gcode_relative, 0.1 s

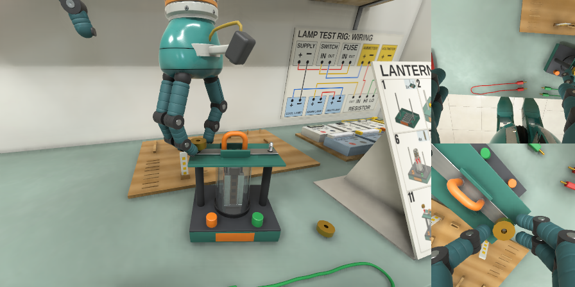R 437 -66 978, 0 0 -100, -56 83 0, 29, tips 0 -24 146, 12 23 147, -12 22 146. L 461 129 1123, 0 0 -100, 0 -100 0, 126, tips 0 75 145, 12 -74 147, -12 -74 147. Base. Head -16 24. Camera 197 -25 1077, 88 -25 -41, -27 -96 0

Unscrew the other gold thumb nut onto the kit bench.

T1 G91 G1 X-1.3 Y-0.6 Z0.0 A0.0 B0.0 C0.0 S27.4
T1 M100 (thumb) 0.0 3.4 0.1
T1 M100 (index) 0.0 -3.0 0.1
T1 M100 (middle) 0.0 -2.1 0.0
